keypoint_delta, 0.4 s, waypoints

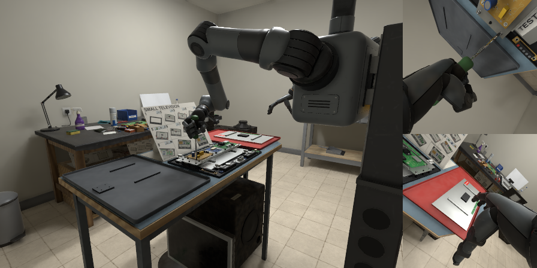R 503 186 1373, 0 100 0, -83 0 55, 96, tips 17 -26 116, 31 121 114, 6 122 115, -20 122 111. L -24 192 846, 17 28 -95, 90 -43 4, 0, tips 23 -36 94, 25 -44 67, 6 -41 67, -13 -38 60. Base. Camera 370, 0 22 98, 100 1 0

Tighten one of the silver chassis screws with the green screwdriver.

R500501500t500497498i500500501m500500500r500500500 L487502493566501529568501518t500499500i500499496m500498496r500500500 B500500500
